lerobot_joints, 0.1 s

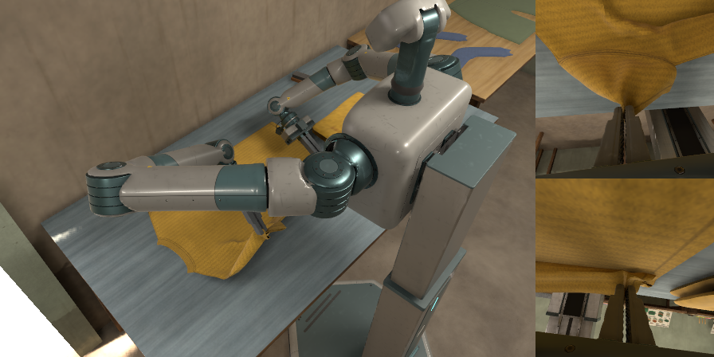R joints 64 30 -103 72 -60 103 -137, 405 -223 42, -88 4 -47, -5 -100 0, 5. L joints 94 47 -123 132 106 -70 78, 291 225 163, -54 -2 -84, 5 -100 -1, 4. Torso joints 806. Base. Camera -263 748 1185, 48 -49 -73, -74 -68 -3
{"right_j1.pos": 64.5, "right_j2.pos": 30.0, "right_j3.pos": -103.3, "right_j4.pos": 71.6, "right_j5.pos": -60.3, "right_j6.pos": 103.2, "right_j7.pos": -136.9, "right_grip.pos": 4, "left_j1.pos": 94.3, "left_j2.pos": 46.9, "left_j3.pos": -122.7, "left_j4.pos": 132.0, "left_j5.pos": 106.1, "left_j6.pos": -69.8, "left_j7.pos": 78.0, "left_grip.pos": 3, "t1.pos": 805.9, "forward.pos": 0.0, "left.pos": 0.0, "turn_left.pos": 0.0}

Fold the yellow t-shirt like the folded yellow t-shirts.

{"right_j1.pos": 64.5, "right_j2.pos": 30.0, "right_j3.pos": -103.3, "right_j4.pos": 71.6, "right_j5.pos": -60.3, "right_j6.pos": 103.3, "right_j7.pos": -136.9, "right_grip.pos": 0, "left_j1.pos": 95.1, "left_j2.pos": 44.3, "left_j3.pos": -121.0, "left_j4.pos": 124.6, "left_j5.pos": 111.7, "left_j6.pos": -76.0, "left_j7.pos": 67.5, "left_grip.pos": 5, "t1.pos": 805.9, "forward.pos": 0.2, "left.pos": 0.0, "turn_left.pos": 0.0}
